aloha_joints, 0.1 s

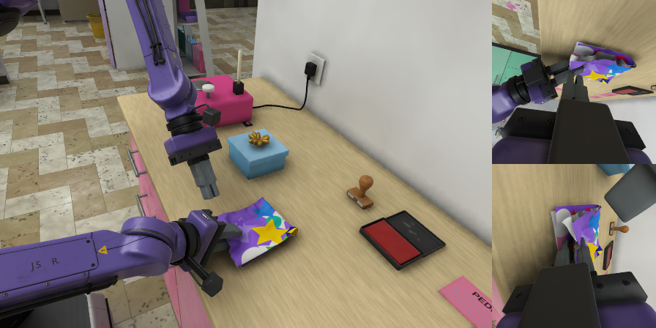R joints 66 5 89 54 94 22 52, 636 146 22, 39 75 -54, 26 47 84, 14. L joints 131 28 16 109 -8 4 134, 577 178 91, 52 -37 -77, 58 82 0, 3. Torso joints 791. Camera 759 -252 517, -20 77 -60, 95 30 7
[2.287, 0.483, 0.284, 1.899, -0.148, 0.062, 2.337, 0.03, 1.148, 0.085, 1.560, 0.938, 1.649, 0.385, 0.907, 0.15, 0.791]

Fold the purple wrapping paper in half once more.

[2.261, 0.463, 0.283, 1.769, -0.106, -0.121, 2.369, 0.07, 1.162, 0.075, 1.552, 0.926, 1.644, 0.401, 0.921, 0.30, 0.790]
